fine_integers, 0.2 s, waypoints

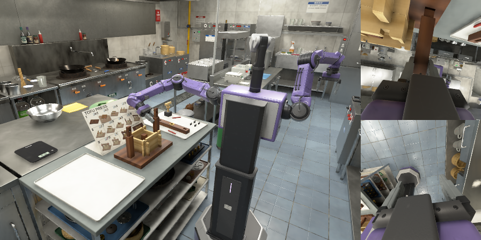R 528 -363 378, 0 0 -100, 0 -100 0, 94. L -136 580 177, -1 -86 -50, 100 0 -1, 35. Base. Camera -1225 -269 805, 78 46 -42, 52 -86 2
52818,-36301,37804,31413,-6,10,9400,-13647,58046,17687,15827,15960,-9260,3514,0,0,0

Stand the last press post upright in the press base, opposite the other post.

52827,-36320,37795,31415,-6,10,9400,-13641,58066,17468,15821,15950,-9266,2521,91,0,8
